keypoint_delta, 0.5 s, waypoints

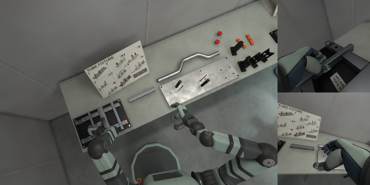R 186 957 140, -44 89 4, 6 -1 100, 47, tips 12 10 105, 18 69 105, 3 69 106, -11 69 102. L -336 1203 76, -19 88 44, 95 5 31, 10, tips 13 -26 104, 17 -49 105, 3 -48 105, -11 -46 102. Base. Camera 1258, -1 97 26, 100 1 0

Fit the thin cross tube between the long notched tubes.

R501500500499500495499500504t500500500r500500500 L501509500495501498505501501t500499500i500501500m500500500r500500500 B500500500
